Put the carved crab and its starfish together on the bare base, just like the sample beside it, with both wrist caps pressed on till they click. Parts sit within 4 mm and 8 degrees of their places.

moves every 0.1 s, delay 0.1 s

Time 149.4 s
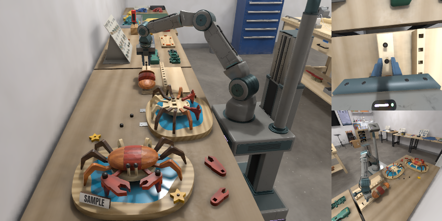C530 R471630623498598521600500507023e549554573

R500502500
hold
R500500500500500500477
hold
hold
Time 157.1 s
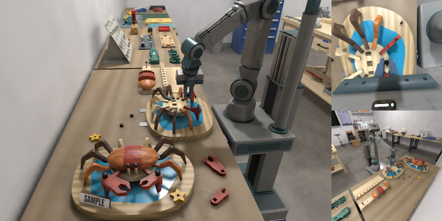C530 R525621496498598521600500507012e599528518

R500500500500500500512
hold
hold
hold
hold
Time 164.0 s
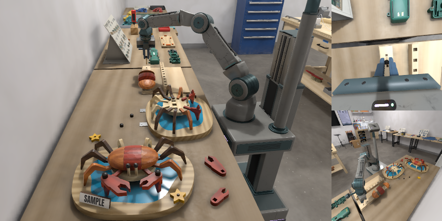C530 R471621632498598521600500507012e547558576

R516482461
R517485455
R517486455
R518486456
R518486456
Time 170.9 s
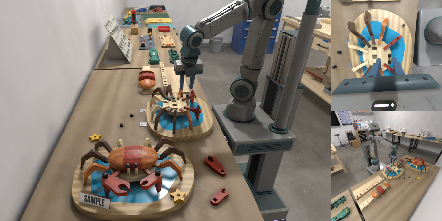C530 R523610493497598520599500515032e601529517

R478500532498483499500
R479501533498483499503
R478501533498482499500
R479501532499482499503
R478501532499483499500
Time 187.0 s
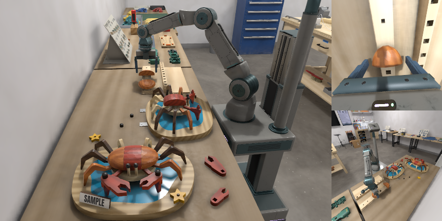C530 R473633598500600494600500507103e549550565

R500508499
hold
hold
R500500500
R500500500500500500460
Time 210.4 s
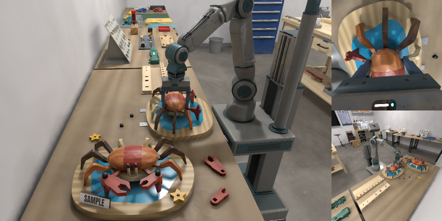C530 R511626481500600503400500501090e576530525

hold
hold
hold
hold
hold
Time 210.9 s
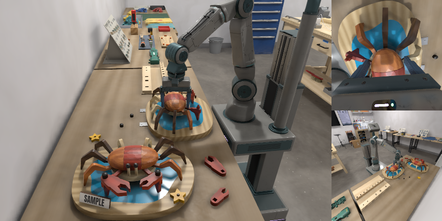C530 R511626481500600503400500501096e576530525

R500492500
R500483500
R500472500
R500466499500499500497
R502469492500495500500
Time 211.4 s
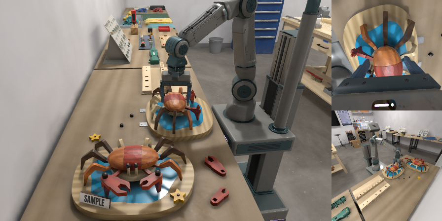C530 R511617481500600503400500500096e579530525

R505477483500490500496
R507489475500485500500
R508497471500482499496
R508501469499481499500
R509502469499480500496
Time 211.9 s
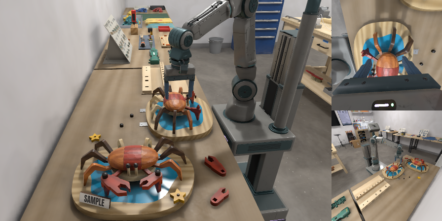C530 R514609470500600503403501477084e580529524

R510501468499480500500
R509501468500481500495
R508502468500481499500
R510502469499481499496
R510502469499481500500
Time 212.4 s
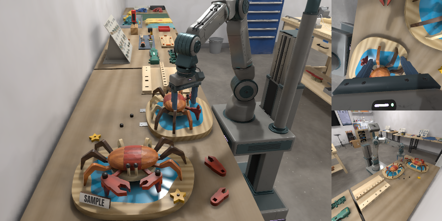C530 R518610453500600502417501445071e571532521

R510501468499481500496
R509501468499481500500
R510502469499481500496
R510502470500481500500
R510502469500481499496e477513485
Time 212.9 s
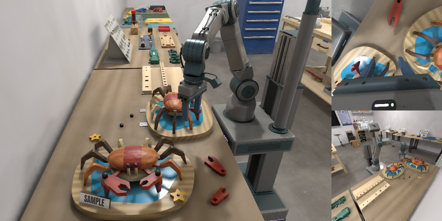C530 R523611438500600501437500422063e561536516

R509504469499481499500
R509505470499481500500
R509505471499481500500
R509505471500481500495
R508506473500481500500
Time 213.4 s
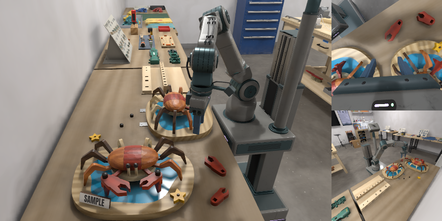C530 R528613421500600500471501404054e550543507

R509507472499481500500
R509508473499481500500
R509509473500481500496
R509509473500481500500
R509509473500481500500
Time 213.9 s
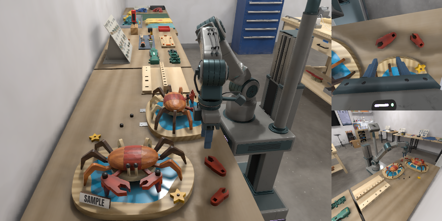C530 R532617408500600501502501400050e544551495

R509509473500481500500
R509509473499480500496
R509508473499480500500
R509507474499481500500
R509508473500481500500
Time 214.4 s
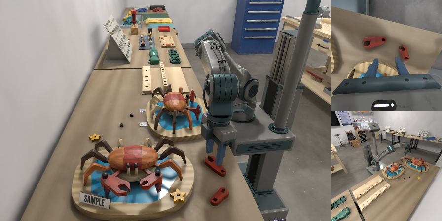C530 R537622392500600500540500408046e542560482

R509509474500481500495
R508510476500481501500
R507513479499482501500
R506520484499488500500
R504527489500494500500e496517489
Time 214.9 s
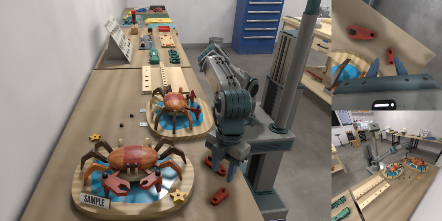C530 R542627380500600500568501426041e544570469

R501527495
R501522498
R500511500
hold
hold
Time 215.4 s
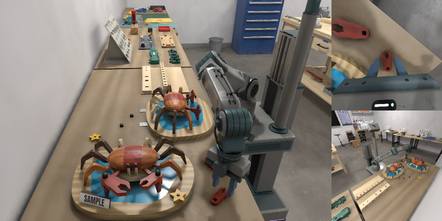C530 R542638378500600501570501428041e542576465

R500500501
hold
R500500500500500500503
R498501499
R497503497499501500493
R495505495
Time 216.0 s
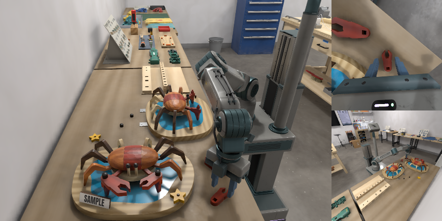C530 R542638377500600501570501428042e542576465

R494506494
R495509495500501499500
R497510497
R498509498
R500506499500500500503
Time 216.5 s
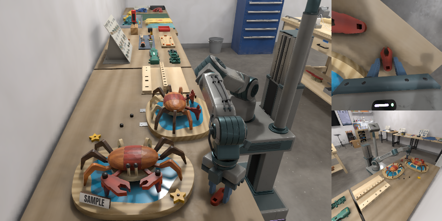C530 R539642375501600500568500427037e542579463

R500504500
R500501501500500500497
hold
R500499500500500500464
R500500500
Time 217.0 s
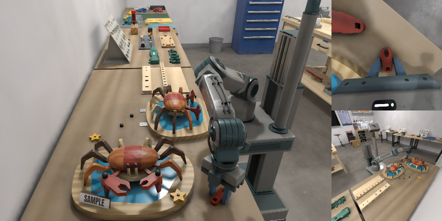C530 R539644375501600500568500427026e542580463

hold
hold
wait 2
R500494500
R500487500
R501479500
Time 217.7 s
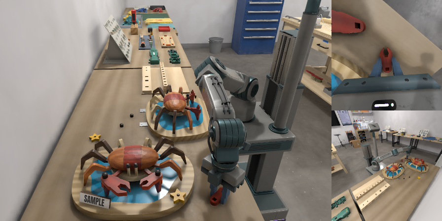C530 R539643375501600500568500427026e542580463

R501475501
R500471506500501501500
R500470514500503500500
R500471528500507500500
R500476539500512500500
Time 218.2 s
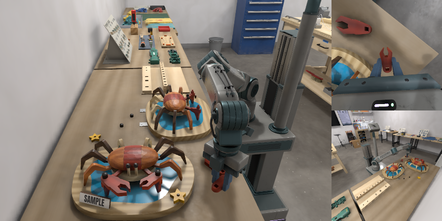C530 R540630377500600500567500426026e544574466

R500479545500514500500e492467544
R501481547501514500500
R501482548501514499500
R502482548501514499500
R501484549501514500500
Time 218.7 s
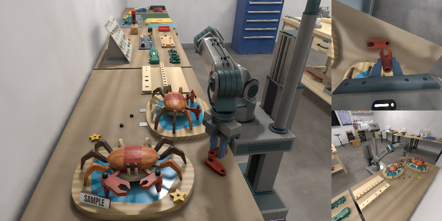C530 R540619400500600500548500412026e542556488

R501487548501514500500
R501490545500515500500
R500492542500516499500
R500494539501517499500e522481534
R500495538501517500500
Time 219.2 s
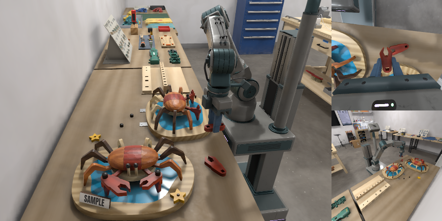C530 R540613421500600500526500403026e551541510

R499497539501517500500
R500498539500518500500
R500499540500518500500
R500500539500517500500e562483509
R500500533501514500500e574486489
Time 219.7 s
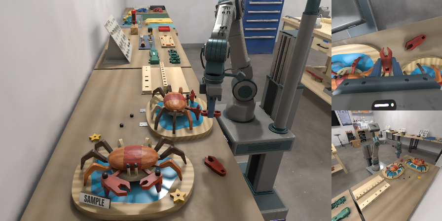C530 R540612444500600500491500400026e570532524

R500501526501511499500
R500501521501510500500e571502462
R500500524500511500500
R500498531500514500500
R500498537500517500500e537507488
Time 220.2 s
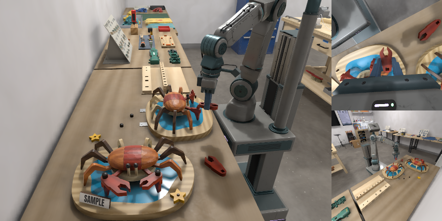C530 R541612458500600501470501405026e606530512

R500500538500518500500
R500501538500517500500e521505499
R499502538501517500500e512501508
R499503536501515500500e507499513
R498505534501511500500
